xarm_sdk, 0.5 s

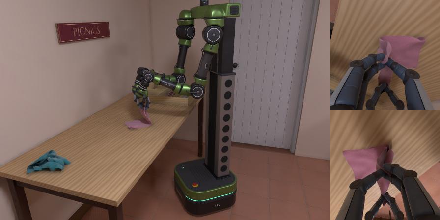R 515 -56 137, -14 11 -98, -99 -9 14, 0, tips 0 -7 145, 12 4 147, -12 1 146. L 516 50 139, -14 -11 -98, 99 -8 -14, 0, tips 0 8 146, 12 -8 147, -12 -5 148. Base. Camera 878 1699 726, -28 -90 -34, -95 31 -3
right.set_servo_cartesian([514.9, -56.3, 137.5, 172.2, 6.7, -86.0])
right.set_gripper_position(0)
right.move_thumb(0.0, -6.8, 144.7)
right.move_index(11.5, 4.0, 146.6)
right.move_middle(-11.5, 1.1, 146.2)
left.set_servo_cartesian([516.1, 49.9, 138.6, -172.1, 6.7, 86.3])
left.set_gripper_position(0)
left.move_thumb(0.0, 7.6, 146.1)
left.move_index(11.5, -8.5, 146.5)
left.move_middle(-11.5, -5.0, 148.3)
base.move(0.0, 0.0, 0.0)

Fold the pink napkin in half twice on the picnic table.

right.set_servo_cartesian([566.8, -57.8, 113.3, 168.6, 7.0, -85.8])
right.move_thumb(0.0, -3.3, 143.2)
right.move_index(11.5, 0.9, 145.3)
right.move_middle(-11.5, -1.6, 144.9)
left.set_servo_cartesian([565.4, 50.4, 112.9, -168.6, 6.9, 86.2])
left.move_thumb(0.0, -0.2, 142.9)
left.move_index(11.5, -5.0, 145.3)
left.move_middle(-11.5, 3.6, 145.0)
base.move(0.1, -0.2, 0.0)
